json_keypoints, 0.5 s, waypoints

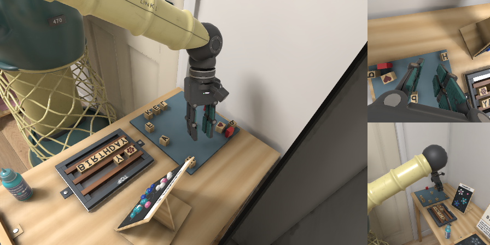R 819 10 83, 27 -20 -94, -57 -82 1, 32. Camera 1003 -379 536, -37 60 -71, 79 61 10
{"arm": {"points": [786.6, 34.3, 195.6, 833.5, 31.9, 82.2, 803.9, -11.1, 82.8]}}

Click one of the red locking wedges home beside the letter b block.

{"arm": {"points": [842.8, 120.2, 185.0, 888.7, 137.2, 72.3, 877.8, 86.1, 72.3]}}
